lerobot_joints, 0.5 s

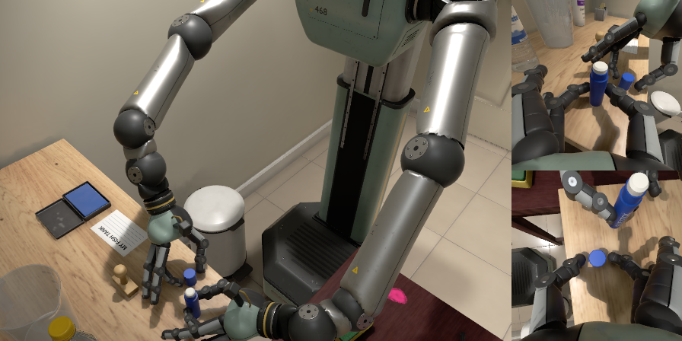R joints 72 2 -78 35 -58 7 119, 699 72 25, 12 55 -83, 99 -7 10, 33, tips 0 -26 145, 23 91 138, 0 25 146, -23 89 139. L joints 65 25 -124 31 43 48 -167, 741 144 42, 35 -88 -31, -93 -37 0, 18, tips 0 20 144, 23 -78 145, 0 -15 145, -23 -78 145. Torso joints 790. Camera 945 504 760, -53 -51 -68, -69 72 -1
{"right_j1.pos": 71.7, "right_j2.pos": 1.8, "right_j3.pos": -78.4, "right_j4.pos": 34.8, "right_j5.pos": -58.0, "right_j6.pos": 7.0, "right_j7.pos": 119.1, "right_grip.pos": 26, "right_thumb_x.pos": 0.0, "right_thumb_y.pos": -26.3, "right_thumb_z.pos": 144.6, "right_index_x.pos": 23.0, "right_index_y.pos": 91.5, "right_index_z.pos": 138.1, "right_middle_x.pos": 0.0, "right_middle_y.pos": 24.7, "right_middle_z.pos": 146.0, "right_ring_x.pos": -23.0, "right_ring_y.pos": 89.5, "right_ring_z.pos": 138.9, "left_j1.pos": 65.3, "left_j2.pos": 24.7, "left_j3.pos": -124.4, "left_j4.pos": 30.6, "left_j5.pos": 42.9, "left_j6.pos": 48.3, "left_j7.pos": -167.1, "left_grip.pos": 14, "left_thumb_x.pos": 0.0, "left_thumb_y.pos": 19.8, "left_thumb_z.pos": 144.3, "left_index_x.pos": 23.0, "left_index_y.pos": -77.7, "left_index_z.pos": 144.6, "left_middle_x.pos": 0.0, "left_middle_y.pos": -15.5, "left_middle_z.pos": 145.2, "left_ring_x.pos": -23.0, "left_ring_y.pos": -77.7, "left_ring_z.pos": 144.6, "t1.pos": 790.0}

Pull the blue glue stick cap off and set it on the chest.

{"right_j1.pos": 71.7, "right_j2.pos": 1.8, "right_j3.pos": -78.4, "right_j4.pos": 34.8, "right_j5.pos": -58.0, "right_j6.pos": 7.0, "right_j7.pos": 119.1, "right_grip.pos": 34, "right_thumb_x.pos": 0.0, "right_thumb_y.pos": -31.5, "right_thumb_z.pos": 144.6, "right_index_x.pos": 23.0, "right_index_y.pos": 101.6, "right_index_z.pos": 129.4, "right_middle_x.pos": 0.0, "right_middle_y.pos": 29.7, "right_middle_z.pos": 146.1, "right_ring_x.pos": -23.0, "right_ring_y.pos": 101.4, "right_ring_z.pos": 129.8, "left_j1.pos": 65.3, "left_j2.pos": 24.7, "left_j3.pos": -124.4, "left_j4.pos": 30.6, "left_j5.pos": 42.9, "left_j6.pos": 48.3, "left_j7.pos": -167.1, "left_grip.pos": 16, "left_thumb_x.pos": 0.0, "left_thumb_y.pos": 21.2, "left_thumb_z.pos": 144.3, "left_index_x.pos": 23.0, "left_index_y.pos": -77.8, "left_index_z.pos": 144.6, "left_middle_x.pos": 0.0, "left_middle_y.pos": -16.5, "left_middle_z.pos": 145.3, "left_ring_x.pos": -23.0, "left_ring_y.pos": -77.8, "left_ring_z.pos": 144.6, "t1.pos": 790.0}
